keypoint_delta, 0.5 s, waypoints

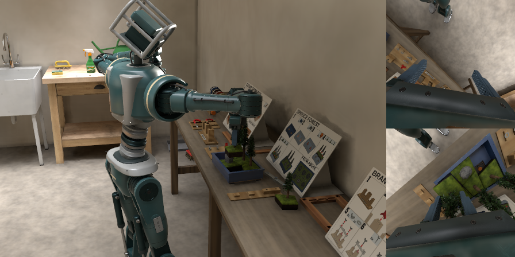R 187 686 1768, -1 100 0, 18 0 98, 43. L -193 563 2168, 0 100 0, -75 0 66, 110. Base. Camera 877, 0 34 94, 100 0 0

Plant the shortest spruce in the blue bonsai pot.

R513547491505500510496499493 L500500500 B500500500
